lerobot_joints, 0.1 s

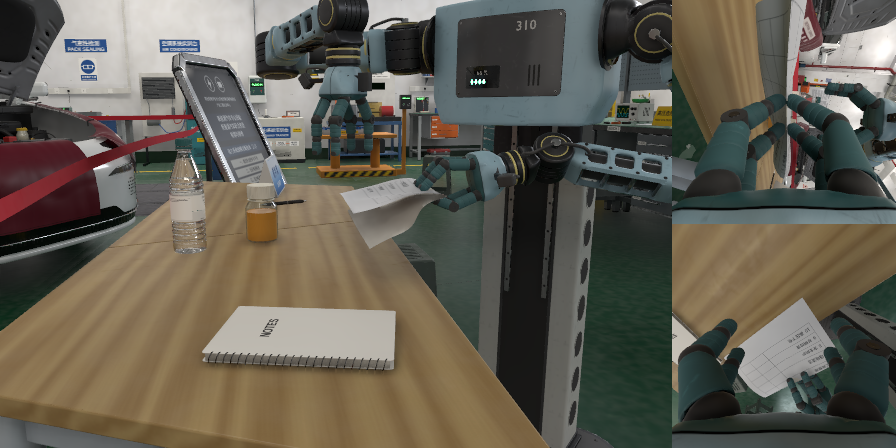R joints 83 65 -75 135 -86 98 65, 340 -200 205, 0 0 -100, -100 -9 0, 97, tips 19 -57 131, 19 57 131, -19 56 131, -19 -56 131. L joints -11 37 -62 138 -37 -31 -136, 295 -59 132, 66 -72 -23, 15 -17 97, 0, tips 19 9 132, 19 -6 132, -19 -5 132, -19 11 131. Torso joints 650. Camera 1150 407 276, -77 -60 -20, -61 79 -1
{"right_j1.pos": 83.4, "right_j2.pos": 65.0, "right_j3.pos": -74.9, "right_j4.pos": 135.4, "right_j5.pos": -85.6, "right_j6.pos": 98.3, "right_j7.pos": 65.1, "right_grip.pos": 87, "right_thumb_x.pos": 18.6, "right_thumb_y.pos": -56.5, "right_thumb_z.pos": 130.8, "right_index_x.pos": 18.6, "right_index_y.pos": 56.6, "right_index_z.pos": 131.4, "right_middle_x.pos": -18.6, "right_middle_y.pos": 55.7, "right_middle_z.pos": 131.1, "right_ring_x.pos": -18.6, "right_ring_y.pos": -55.7, "right_ring_z.pos": 131.1, "left_j1.pos": -11.3, "left_j2.pos": 37.3, "left_j3.pos": -62.1, "left_j4.pos": 138.4, "left_j5.pos": -37.4, "left_j6.pos": -31.5, "left_j7.pos": -135.9, "left_grip.pos": 0, "left_thumb_x.pos": 18.6, "left_thumb_y.pos": 8.9, "left_thumb_z.pos": 131.6, "left_index_x.pos": 18.6, "left_index_y.pos": -6.2, "left_index_z.pos": 131.9, "left_middle_x.pos": -18.6, "left_middle_y.pos": -5.0, "left_middle_z.pos": 131.9, "left_ring_x.pos": -18.6, "left_ring_y.pos": 10.7, "left_ring_z.pos": 131.1, "t1.pos": 650.2}

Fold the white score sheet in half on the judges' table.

{"right_j1.pos": 85.4, "right_j2.pos": 68.8, "right_j3.pos": -75.3, "right_j4.pos": 137.0, "right_j5.pos": -83.6, "right_j6.pos": 98.3, "right_j7.pos": 73.8, "right_grip.pos": 83, "right_thumb_x.pos": 18.6, "right_thumb_y.pos": -53.4, "right_thumb_z.pos": 131.5, "right_index_x.pos": 18.6, "right_index_y.pos": 53.4, "right_index_z.pos": 132.0, "right_middle_x.pos": -18.6, "right_middle_y.pos": 53.2, "right_middle_z.pos": 131.9, "right_ring_x.pos": -18.6, "right_ring_y.pos": -53.2, "right_ring_z.pos": 131.8, "left_j1.pos": -0.8, "left_j2.pos": 29.4, "left_j3.pos": -65.2, "left_j4.pos": 133.0, "left_j5.pos": -28.2, "left_j6.pos": -36.9, "left_j7.pos": -140.6, "left_grip.pos": 0, "left_thumb_x.pos": 18.6, "left_thumb_y.pos": -8.9, "left_thumb_z.pos": 122.6, "left_index_x.pos": 18.6, "left_index_y.pos": 18.4, "left_index_z.pos": 117.2, "left_middle_x.pos": -18.6, "left_middle_y.pos": 18.6, "left_middle_z.pos": 117.8, "left_ring_x.pos": -18.6, "left_ring_y.pos": -12.6, "left_ring_z.pos": 119.0, "t1.pos": 649.6}
